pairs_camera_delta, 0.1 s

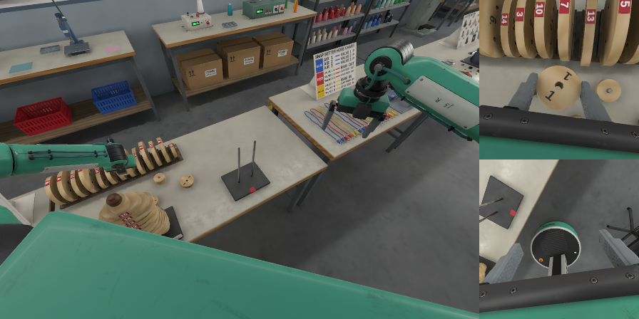R 326 -94 576, 0 60 80, 95 24 -18, 110. L -533 42 859, -38 27 89, 88 -19 43, 61. Base. Camera 1637, 0 -60 -80

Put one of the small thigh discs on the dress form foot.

R: position x=+0 y=+0 z=+0 rotation rx=+0.0 ry=+0.0 rz=+0.0 | L: position x=+53 y=-15 z=-15 rotation rx=-0.6 ry=+2.4 rz=+0.9 grip=-10 | base forward=+0 left=+0 turn_left=+0.0
